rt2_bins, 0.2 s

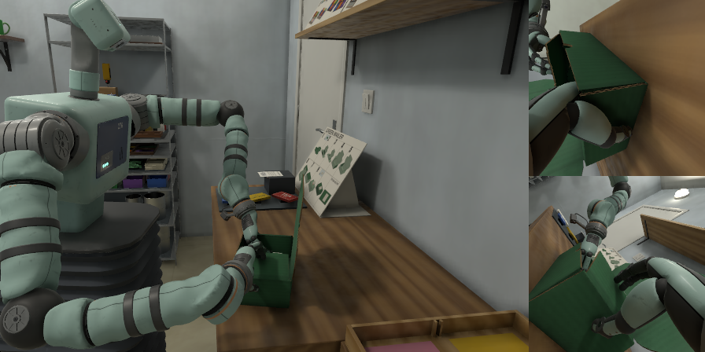R 477 -209 873, 38 59 -72, 9 75 66, 58, tips 13 6 105, 18 78 105, 3 75 105. L 501 -9 818, 64 5 -76, 3 100 9, 5, tips 13 -30 104, 18 -47 105, 3 -48 105. Camera 490 -896 1276, 0 96 -27, 100 1 2

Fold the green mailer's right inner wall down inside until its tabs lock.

0 128 129 127 118 130 128 93 127 120 128 128 130 127 128 131 128 128 128 128 128 128 128 255 128 128 128 128 128 128 128 128 128
